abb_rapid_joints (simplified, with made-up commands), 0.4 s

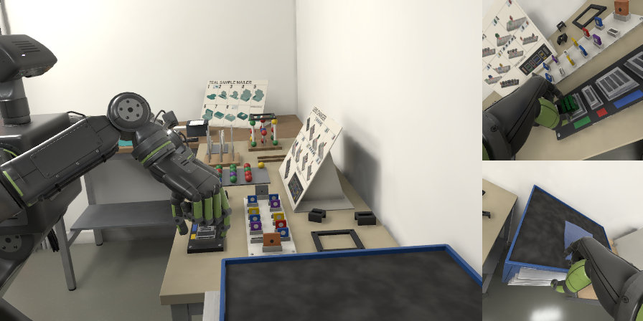R joints 104 72 -80 104 -109 89 -130, 491 -400 241, 0 1 -100, 93 -36 0, 36, tips 15 12 124, 15 81 125, 7 44 74, -10 40 66, -21 39 60. L joints 78 59 -86 125 46 -75 72, 460 206 49, 0 0 -100, -100 -1 0, 15, tips 16 -26 124, 16 -67 125, 6 -45 63, -10 -43 56, -22 -42 51. Torso joints 385. Base. Camera 557 -1056 558, 1 96 -29, 100 -3 -6
T_ROB_R: MoveAbsJ [104.5,71.9,-80.1,104.0,-109.0,88.6,-129.7], v10, fine, tool0;
T_ROB_R: g_MoveTo 35.7;
T_ROB_R: Set_thumb [15.0,11.9,124.2];
T_ROB_R: Set_index [14.8,81.4,125.0];
T_ROB_R: Set_middle [6.6,43.7,74.3];
T_ROB_R: Set_ring [-9.8,40.4,66.0];
T_ROB_R: Set_little [-21.0,38.9,59.8];
T_ROB_L: MoveAbsJ [78.2,58.8,-86.5,125.1,46.0,-74.8,72.4], v10, fine, tool0;
T_ROB_L: g_MoveTo 15.3;
T_ROB_L: Set_thumb [15.9,-25.8,124.3];
T_ROB_L: Set_index [16.0,-67.4,125.1];
T_ROB_L: Set_middle [6.3,-44.7,63.1];
T_ROB_L: Set_ring [-9.7,-42.9,55.7];
T_ROB_L: Set_little [-22.0,-42.0,51.1];
Set_torso [384.7];
Set_base [0.0,0.0,0.0];

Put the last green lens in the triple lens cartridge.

T_ROB_R: g_MoveTo 35.8;
T_ROB_R: Set_thumb [14.5,12.2,124.2];
T_ROB_R: Set_index [14.8,81.2,124.9];
T_ROB_R: Set_middle [6.7,43.8,73.6];
T_ROB_R: Set_ring [-9.9,40.6,65.9];
T_ROB_R: Set_little [-20.6,38.8,59.9];
T_ROB_L: MoveAbsJ [78.8,58.7,-86.1,125.3,47.0,-75.5,72.1], v10, fine, tool0;
T_ROB_L: g_MoveTo 27.8;
T_ROB_L: Set_thumb [15.3,-17.3,124.1];
T_ROB_L: Set_index [16.0,-75.6,125.0];
T_ROB_L: Set_middle [6.3,-44.5,69.4];
T_ROB_L: Set_ring [-9.7,-40.3,60.4];
T_ROB_L: Set_little [-21.6,-40.4,55.2];
